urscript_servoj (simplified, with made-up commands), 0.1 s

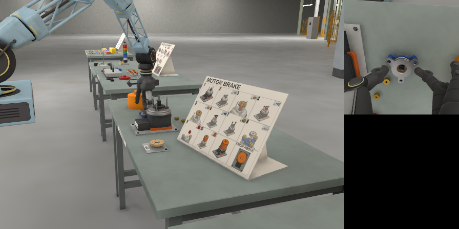R joints -18 52 17 88 -20 42 -39, 713 371 51, 0 0 -100, 13 99 0, 67, tips 0 -46 176, 30 121 160, 0 44 178, -30 121 160. Torso joints 530. Base. Camera 186 -1097 472, 40 87 -28, 91 -42 0
servoj([-0.3216, 0.9157, 0.2935, 1.5364, -0.3484, 0.7405, -0.6779])
rq_move(142)
set_thumb([0.000, -0.046, 0.176])
set_index([0.030, 0.121, 0.160])
set_middle([0.000, 0.044, 0.178])
set_ring([-0.030, 0.121, 0.160])
set_torso([0.530])
set_base([0.000, 0.000, 0.0000])

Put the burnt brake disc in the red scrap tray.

servoj([-0.3027, 0.8539, 0.3118, 1.5483, -0.3324, 0.7915, -0.6938])
rq_move(141)
set_thumb([0.000, -0.047, 0.176])
set_index([0.030, 0.125, 0.157])
set_middle([0.000, 0.045, 0.178])
set_ring([-0.030, 0.124, 0.158])
set_base([0.000, 0.000, 0.0001])
